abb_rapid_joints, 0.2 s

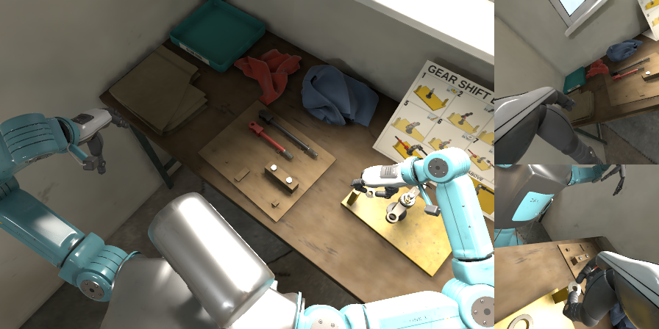R joints 114 72 -73 99 126 -89 -52, 483 -317 957, 2 0 -100, 7 100 0, 10, tips 18 29 107, 18 63 108, 6 45 64. L joints 164 62 -77 115 112 -112 58, 377 276 1159, 0 0 -100, -100 0 0, 96, tips 15 12 123, 21 -106 124, 4 -106 125. Torso joints 131. Base. Camera 76 -144 1830, 43 16 -89, 24 -97 -5
T_ROB_R: MoveAbsJ [114.0,72.2,-73.4,99.0,125.9,-89.2,-52.4], vmax, fine, tool0;
T_ROB_R: g_MoveTo 9.7;
T_ROB_R: Set_thumb [17.6,29.1,106.9];
T_ROB_R: Set_index [17.9,62.9,107.9];
T_ROB_R: Set_middle [6.5,44.6,64.0];
T_ROB_L: MoveAbsJ [163.6,61.8,-76.8,114.6,111.8,-112.4,58.4], vmax, fine, tool0;
T_ROB_L: g_MoveTo 96.0;
T_ROB_L: Set_thumb [15.2,12.0,123.1];
T_ROB_L: Set_index [21.2,-105.7,124.2];
T_ROB_L: Set_middle [4.1,-106.2,125.3];
Set_torso [130.6];
Set_base [0.0,0.0,0.0];

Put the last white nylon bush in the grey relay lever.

T_ROB_R: MoveAbsJ [112.0,77.6,-72.1,96.2,128.3,-96.3,-62.4], vmax, fine, tool0;
T_ROB_R: g_MoveTo 0.0;
T_ROB_R: Set_thumb [17.3,31.4,104.6];
T_ROB_R: Set_index [18.1,58.9,106.2];
T_ROB_R: Set_middle [6.5,44.6,63.9];
Set_base [-0.2,0.0,0.0];
